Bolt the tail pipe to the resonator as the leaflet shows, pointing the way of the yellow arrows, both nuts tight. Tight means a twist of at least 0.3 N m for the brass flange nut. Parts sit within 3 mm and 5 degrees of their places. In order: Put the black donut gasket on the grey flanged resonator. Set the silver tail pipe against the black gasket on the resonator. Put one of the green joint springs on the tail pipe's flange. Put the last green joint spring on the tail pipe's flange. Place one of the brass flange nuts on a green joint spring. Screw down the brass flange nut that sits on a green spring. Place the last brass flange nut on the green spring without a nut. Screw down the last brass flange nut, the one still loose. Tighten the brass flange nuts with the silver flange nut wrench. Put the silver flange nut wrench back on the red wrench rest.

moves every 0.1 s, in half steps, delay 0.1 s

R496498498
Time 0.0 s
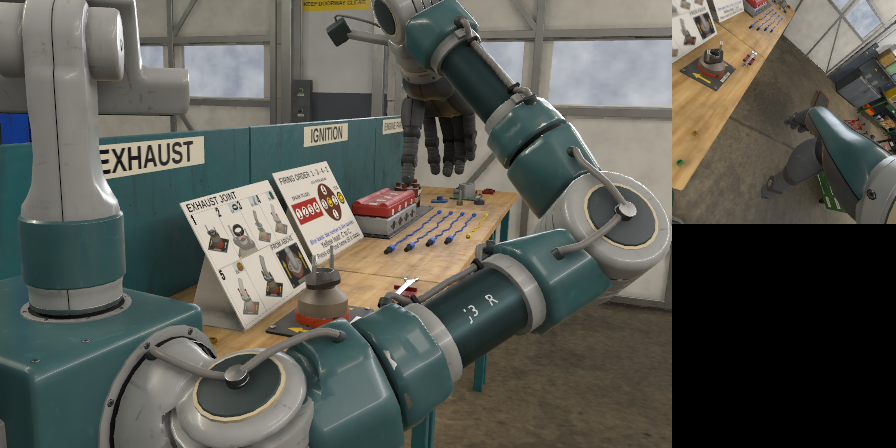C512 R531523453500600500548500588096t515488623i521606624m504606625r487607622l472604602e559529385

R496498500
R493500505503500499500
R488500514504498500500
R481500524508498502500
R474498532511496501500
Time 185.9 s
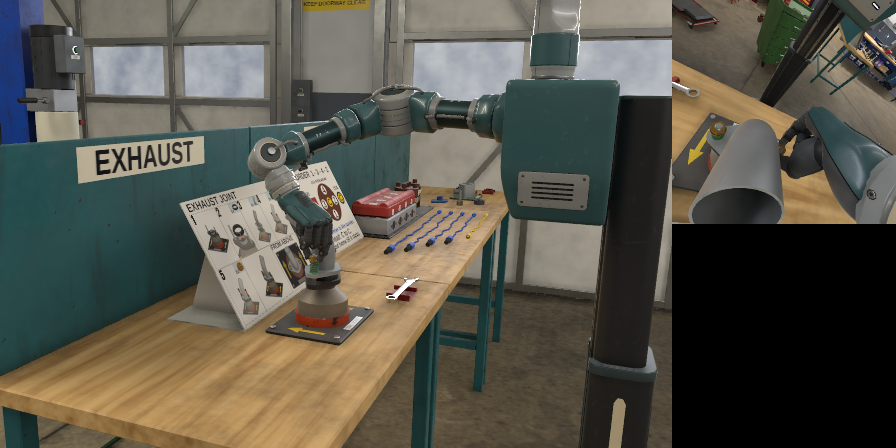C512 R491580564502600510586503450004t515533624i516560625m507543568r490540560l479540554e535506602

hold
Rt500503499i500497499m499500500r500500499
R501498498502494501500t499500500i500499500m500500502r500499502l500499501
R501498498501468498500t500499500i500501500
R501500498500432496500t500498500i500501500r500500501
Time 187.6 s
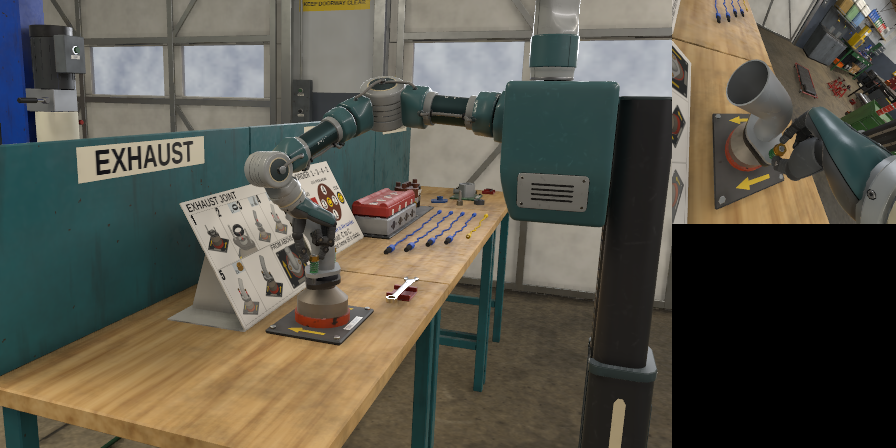C512 R491580564501600510586494551011t515529625i516566625m506544572r490540564l479540558e528502589

Rt500506498i500494498
Rt501516494i502484494m500500497r500501498l500500498
Rt502525489i504475489r500500497l501500497
R501498498501512503500t503526489i505474489
R501498498502552505500t504530486i505470485m500500497r500500497l501501497
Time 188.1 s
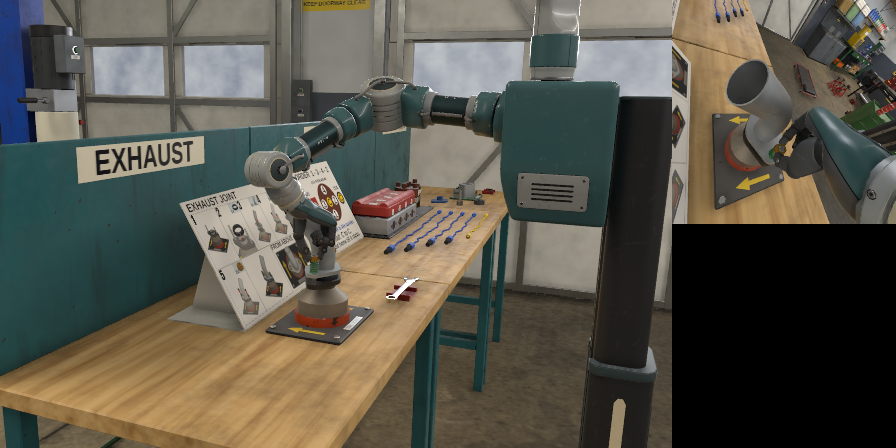C512 R491581564501600510586494551004t515534623i516561625m506544573r490540565l479539559e528502589

R501498498500590509500t506532485i503468483m501500497r500500497
R502498496499610511500t506530486i506470485m500500497l500500498
R502498496501612512500t505527488i505473487m500500497r500500497l500500498e528508546
R502498496501612512500t504524490i504476490m500500497l500500498
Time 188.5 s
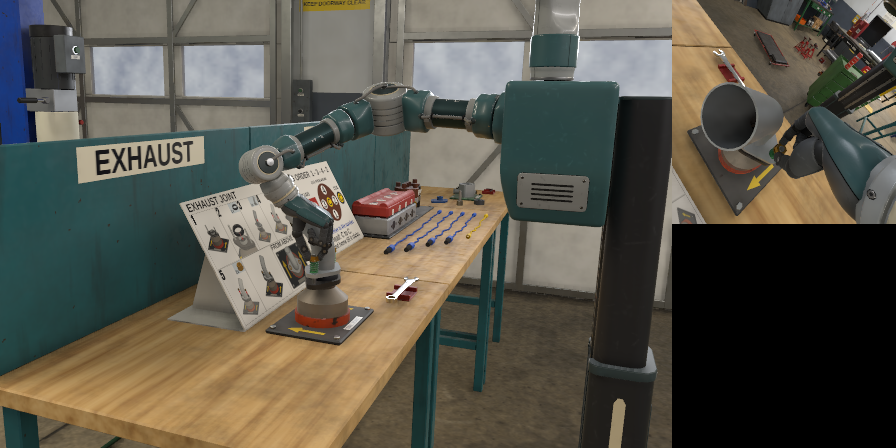C512 R491580565501600510600499501002t515535623i516560624m507544569r491540561l479540555e530505594

R500498496502600510500t504521492i504480492m500500497r500501497l500501498
R501498498502560505500t504519493i502482493m500500497l500501498
R501498498501522503500t505517494i498484494m500500497l500501498
Rt507518493m500501498r499501499
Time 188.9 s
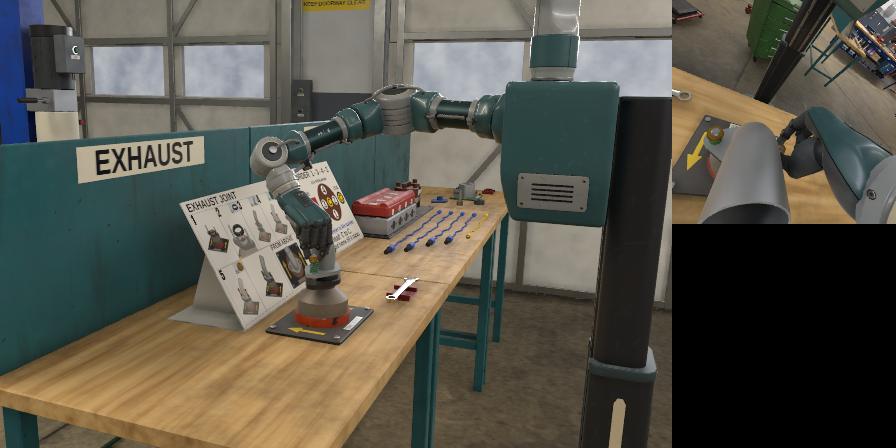C512 R491580564502599510580505440002t513534623i520560625m506544565r491541558l479541553e536506604

Rt507517494i500485494m500501498r499501499l500501499
Rt504515495i502487495m500501499
R501500498500498500500t500507498i501494498
R501500498500494500500t498500500i500500501m500499501r501499501l500499500
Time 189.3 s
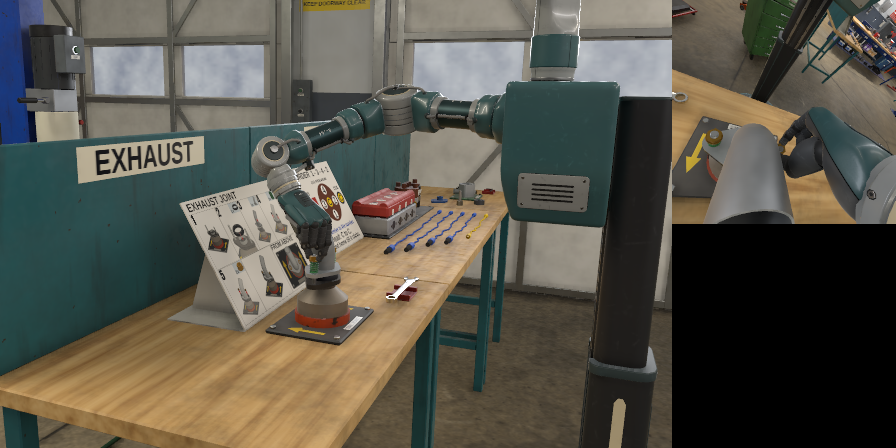C512 R491580564501600510579505439004t517534624i516560625m506545563r490542557l478542551e537506604

R501500498499466497500t498499500i500501500
R502500496501426494500t498498500i500501500
R500502496500398491500t499497500i500501499
R500500496501390489500t499497500i500502500
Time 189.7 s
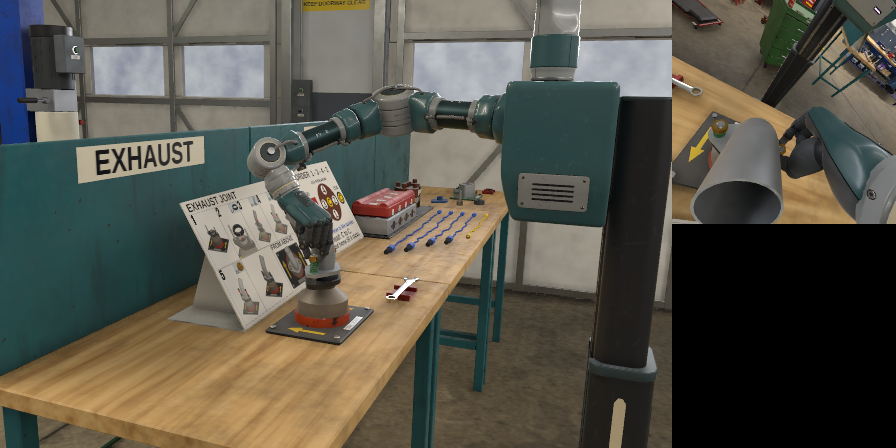C512 R491580565501600509592503460006t516532624i516563625m506544564r491541557l478541551e534506600

R504498497501388489500
R505498498501390489500e478476459
R504498497500420491500t500498500m500500502r500500501l501500501
R501498498500462496500m500500506r499500504l500500503
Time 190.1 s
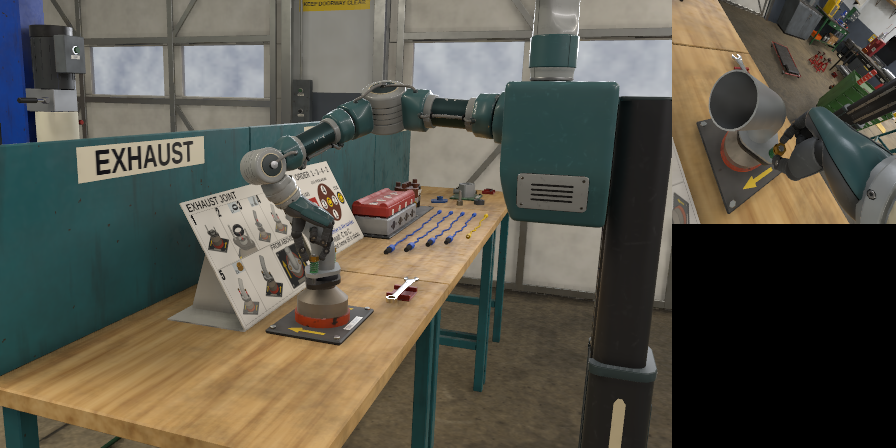C512 R491580564500600509593496535010t515529624i515565625m506544564r491541557l478541551e528503591

R501500498501490498500m500500503r499499504l500499503
Rm500500506r499500506l500499506
Ri499501500m500500505
Rt500503500i500497500m500500506r500500504l501499505
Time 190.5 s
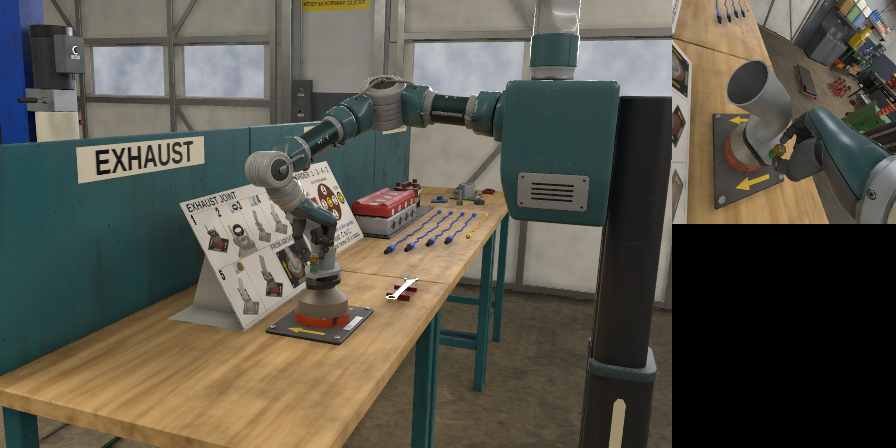C512 R491580564501600510586494551012t515528624i516565625m506543568r490540562l478540555e528502589

Rt500504500i500496500
R502500496
Rt500501500i500499500
Rt501513496i502487496m500500499r500501499l500501498
